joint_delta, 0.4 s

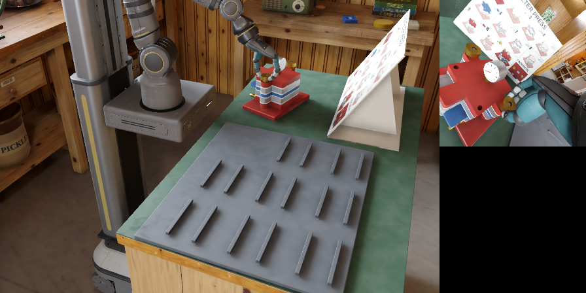R joints -13 -23 -3 136 -16 31 24, 394 44 125, 0 0 -100, 100 -5 0, 23, tips 10 23 104, 18 58 105, 3 57 105. Torso joints 489. Base. Camera 728 -1112 657, -32 77 -55, 92 38 -1

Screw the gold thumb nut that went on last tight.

R527500539502474507562485t506525491i499481494m501491497
